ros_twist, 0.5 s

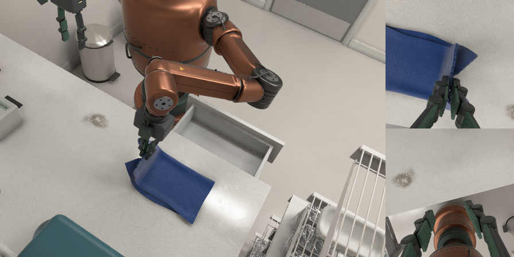R 493 -103 1132, 8 0 -100, 0 -100 0, 58. L 660 312 1022, 11 -8 -99, 2 -100 9, 6. Camera 1089 606 1873, -56 -21 -80, -50 85 13

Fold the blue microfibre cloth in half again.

right_twist: {linear: {x: 0.000, y: 0.001, z: 0.000}, angular: {x: 0.00, y: 0.00, z: 0.00}}
right_gripper: {position: 0.058}
left_twist: {linear: {x: -0.001, y: 0.155, z: 0.035}, angular: {x: -0.26, y: 0.00, z: 0.02}}
left_gripper: {position: 0.000}
